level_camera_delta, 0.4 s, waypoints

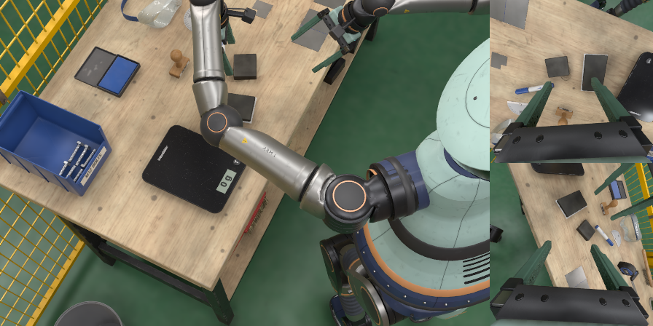R 78 1249 851, -63 77 -2, -53 -42 73, 80. L -107 1264 860, 16 99 -1, -5 0 -100, 80. Camera 1391, -5 91 41, 100 6 0

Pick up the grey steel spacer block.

R437540532461536532500 L504507539500494494500
